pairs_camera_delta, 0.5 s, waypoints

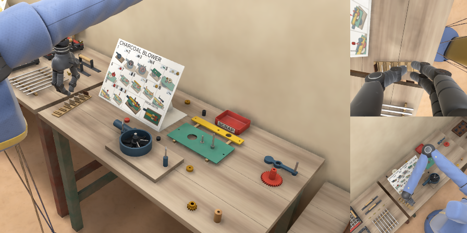R -473 -121 1522, -3 83 55, -55 45 -71, 8, tips 0 -16 177, 15 15 178, -15 14 178. Base. Camera 889, 4 -83 -56

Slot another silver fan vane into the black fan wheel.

position x=-28 y=+30 z=+51 rotation rx=+0.4 ry=-2.1 rz=-1.1 grip=+2 thumb thumb_x=+0 thumb_y=+0 thumb_z=+0 index index_x=+0 index_y=+0 index_z=+0 middle middle_x=+0 middle_y=+0 middle_z=+0 | base forward=+0 left=+0 turn_left=+0.1
